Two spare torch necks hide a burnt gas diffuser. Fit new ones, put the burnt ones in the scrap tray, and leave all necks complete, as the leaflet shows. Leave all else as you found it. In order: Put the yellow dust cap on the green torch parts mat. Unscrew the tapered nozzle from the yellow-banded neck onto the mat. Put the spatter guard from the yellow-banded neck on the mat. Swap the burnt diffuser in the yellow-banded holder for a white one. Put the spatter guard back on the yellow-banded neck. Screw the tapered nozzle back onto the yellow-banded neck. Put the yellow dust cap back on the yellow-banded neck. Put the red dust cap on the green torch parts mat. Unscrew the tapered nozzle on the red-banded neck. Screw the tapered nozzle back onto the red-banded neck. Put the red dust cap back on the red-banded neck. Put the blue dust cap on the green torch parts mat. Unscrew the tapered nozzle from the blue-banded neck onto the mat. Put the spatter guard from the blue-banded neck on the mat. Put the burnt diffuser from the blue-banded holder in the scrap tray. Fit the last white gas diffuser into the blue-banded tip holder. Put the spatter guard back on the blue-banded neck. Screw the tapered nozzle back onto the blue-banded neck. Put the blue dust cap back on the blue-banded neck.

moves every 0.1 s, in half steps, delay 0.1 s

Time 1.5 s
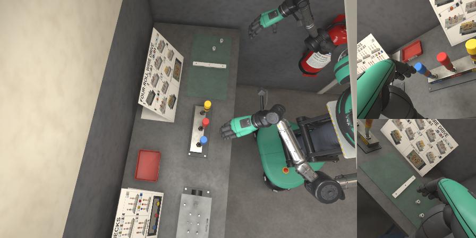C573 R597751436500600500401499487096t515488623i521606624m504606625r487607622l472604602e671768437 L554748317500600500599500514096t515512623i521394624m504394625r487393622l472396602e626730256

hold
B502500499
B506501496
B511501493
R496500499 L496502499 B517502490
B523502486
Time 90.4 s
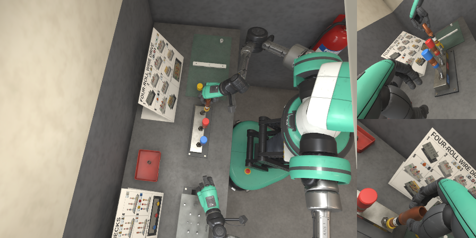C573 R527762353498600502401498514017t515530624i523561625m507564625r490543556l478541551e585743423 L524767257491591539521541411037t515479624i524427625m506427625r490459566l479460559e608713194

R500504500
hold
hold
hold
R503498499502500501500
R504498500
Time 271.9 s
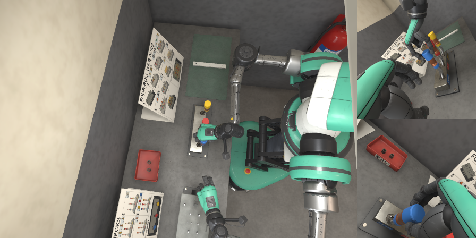C573 R522774309498600502401498514029t515524624i523567626m506568626r490542556l478541551e564726389 L524767257490591540520541411040t515481624i524426626m506426625r490460566l478461560e610729193

Rt500498500i500502500m500502500
Rt500493500i500509500m500509500r500500503l500499501
Rt500488500i500515500m500513500r500499504l501498505
Rt500488500i500514500m500513500r500497504l500499504
Rr500499505l500499503
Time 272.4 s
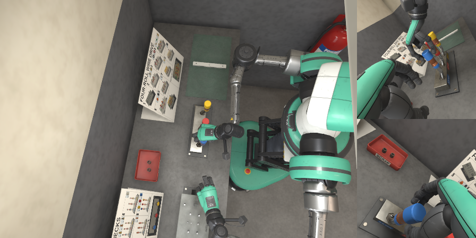C573 R522774309498600502401498514044t515517624i523576626m506576626r490542558l478540553e565726389 L524766257490591540520541411040t515481624i524426626m506426625r490460566l478461560e610729193

Rl500500502
Rr500500504
Rl500500502
Rr500500502
R500498500r500500502l500500502
hold
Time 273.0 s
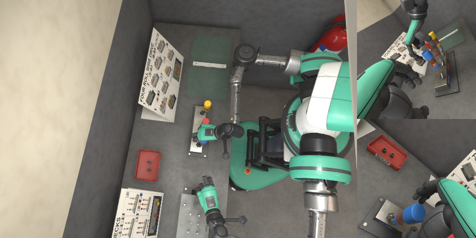C573 R522774309498600502401498514060t514509624i523584626m506584626r490540565l478540558e565726389 L524767257490591540520541411040t515481624i524426626m506426625r490460566l478461560e610729193

hold
R500498500l501499501
R502496501
hold
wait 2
R500486500t501495500i500505500m500506500 Lt500505500i500494500m500495500
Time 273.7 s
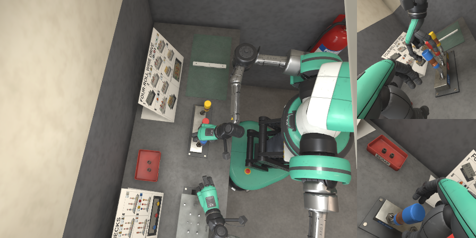C573 R522773309498600502401498514060t514509624i523584626m506584626r490540566l479539560e565726389 L524767257490591540520541411040t515481624i524426626m506426625r490460566l478461560e610729193

R500472500t501489500i500511500m500511500 Lt500511500i500489500m500489500
R501458498t500485500i500516500m500516500 Lt500515500i500484500m500484500
R502450501t500483499i500516499m500517500 Lt500518500i500483500m500483500
R502438507 Lt500518500i500482500m500482500
R506436519i500505499 Lt500516499i500485499m500484500
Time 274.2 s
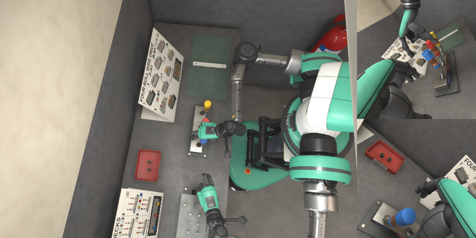C573 R522764309498600502401498514096t515491624i524603625m506603626r490540566l479539560e564723389 L524767257490591540520541411077t515499625i524407626m506407626r490460566l478461560e610729193

R511448545e512474541 Lt500510498i500491498
R516468570
R516480587
R517490592
R517492590
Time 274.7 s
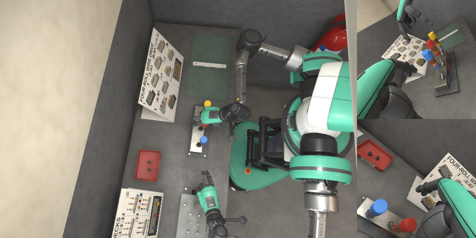C573 R526754327498600502401498514096t515487623i523605625m506606626r490540566l479539559e570719406 L524767257490591540520541411096t515512623i524394624m506394626r490460566l478461560e610728193

R519492586e545500579
R519492584
R520492582499500497500
R521492585
R523492586
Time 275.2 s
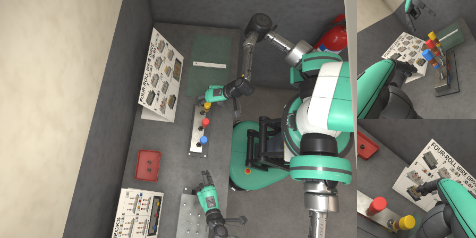C573 R530752348498600501401498514096t515488623i523604625m506606626r490540566l479539559e581720422 L524767257490591540520541411096t515512623i524394624m506394626r490460566l478461560e610728193

R521492585
R519492584e573500555
R518492584
R518494584
R515494578
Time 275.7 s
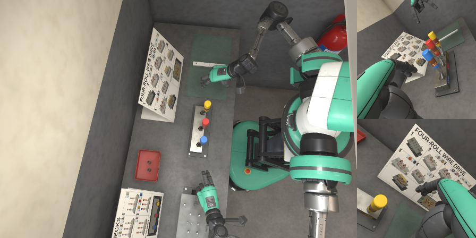C573 R536750370499600501401498514096t515488623i523604625m506606626r490540566l479539560e600721438 L524767257490591540520541411096t515512623i524394624m506394626r490460566l478461560e610728193

R514494570498500499500
R512494558
R511496551
R509498540
R508498531
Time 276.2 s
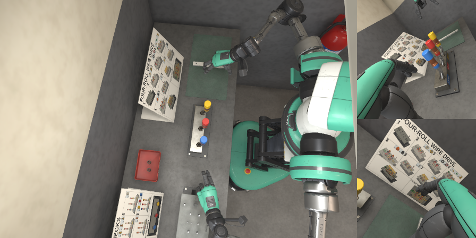C573 R539749386499600500401499514096t515488623i523604625m506606626r490540566l479539560e617722446 L524766257490591540520541411096t515512623i524394624m506394626r490460566l478461560e610728193

R504498517
hold
hold
hold
hold
